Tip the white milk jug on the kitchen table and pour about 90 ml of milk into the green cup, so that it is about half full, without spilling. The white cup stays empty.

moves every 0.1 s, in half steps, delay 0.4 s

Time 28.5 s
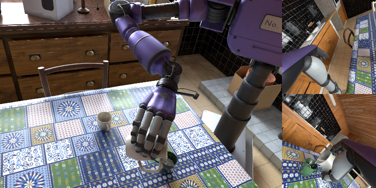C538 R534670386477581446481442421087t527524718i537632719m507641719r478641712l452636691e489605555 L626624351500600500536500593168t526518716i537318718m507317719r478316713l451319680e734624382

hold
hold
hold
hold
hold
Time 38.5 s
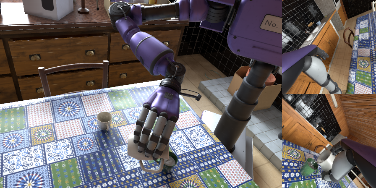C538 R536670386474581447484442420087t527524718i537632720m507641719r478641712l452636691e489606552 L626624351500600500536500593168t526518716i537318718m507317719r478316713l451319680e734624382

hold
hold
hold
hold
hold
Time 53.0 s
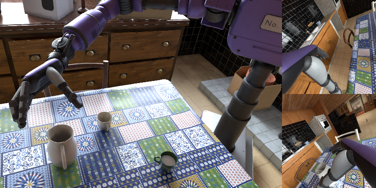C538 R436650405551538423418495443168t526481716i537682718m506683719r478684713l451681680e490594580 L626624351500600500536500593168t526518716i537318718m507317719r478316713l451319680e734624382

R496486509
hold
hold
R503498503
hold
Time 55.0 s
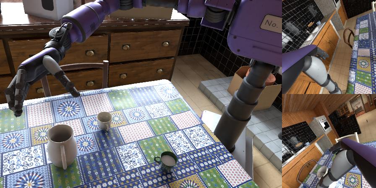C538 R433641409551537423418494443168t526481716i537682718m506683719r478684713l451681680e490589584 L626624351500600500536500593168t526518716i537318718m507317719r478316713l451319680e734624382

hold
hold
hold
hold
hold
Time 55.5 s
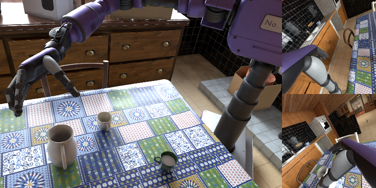C538 R433641409551537423418494443168t526481716i537682718m506683719r478684713l451681680e490589584 L626624351500600500536500593168t526518716i537318718m507317719r478316713l451319680e734624382

hold
hold
hold
hold
hold
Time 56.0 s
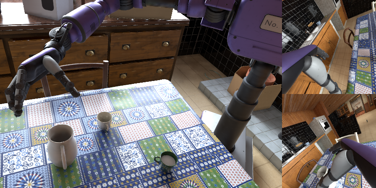C538 R433641409551537423418494443168t526481716i537682718m506683719r478684713l451681680e490589584 L626624351500600500536500593168t526518716i537318718m507317719r478316713l451319680e734624382

hold
hold
hold
hold
hold
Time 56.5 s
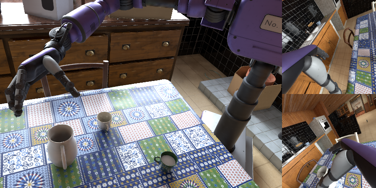C538 R433641409551537423418494443168t526481716i537682718m506683719r478684713l451681680e490589584 L626624351500600500536500593168t526518716i537318718m507317719r478316713l451319680e734624382

hold
hold
hold
hold
hold
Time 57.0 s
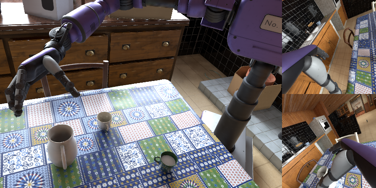C538 R433641409551537423418494443168t526481716i537682718m506683719r478684713l451681680e490589584 L626624351500600500536500593168t526518716i537318718m507317719r478316713l451319680e734624382

hold
hold
hold
hold
hold
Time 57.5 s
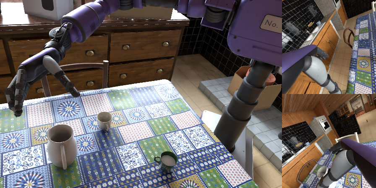C538 R433641409551537423418494443168t526481716i537682718m506683719r478684713l451681680e490589584 L626624351500600500536500593168t526518716i537318718m507317719r478316713l451319680e734624382

hold
hold
hold
hold
hold
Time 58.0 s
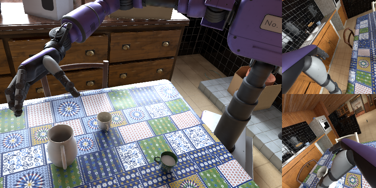C538 R433641409551537423418494443168t526481716i537682718m506683719r478684713l451681680e490589584 L626624351500600500536500593168t526518716i537318718m507317719r478316713l451319680e734624382

hold
hold
hold
hold
hold
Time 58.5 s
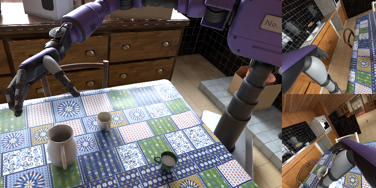C538 R433641409551537423418494443168t526481716i537682718m506683719r478684713l451681680e490589584 L626624351500600500536500593168t526518716i537318718m507317719r478316713l451319680e734624382

done
